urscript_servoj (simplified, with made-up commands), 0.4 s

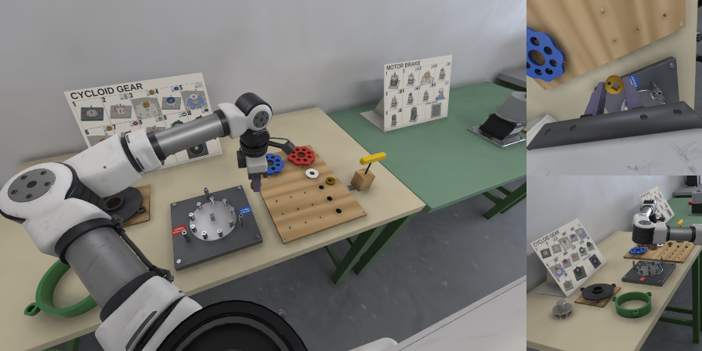R joints -39 99 82 117 79 93 22, 641 -148 82, 0 0 -100, -98 19 0, 31. Torso joints 605. Base. Camera 246 -27 535, 66 -24 -72, -34 -94 0
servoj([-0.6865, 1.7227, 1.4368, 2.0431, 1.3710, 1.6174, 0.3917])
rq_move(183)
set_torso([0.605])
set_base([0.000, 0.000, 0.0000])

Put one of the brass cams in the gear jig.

servoj([-0.9552, 1.6729, 1.3851, 2.1858, 1.3778, 1.6676, 0.8869])
rq_move(254)
set_base([0.000, 0.000, -0.0001])
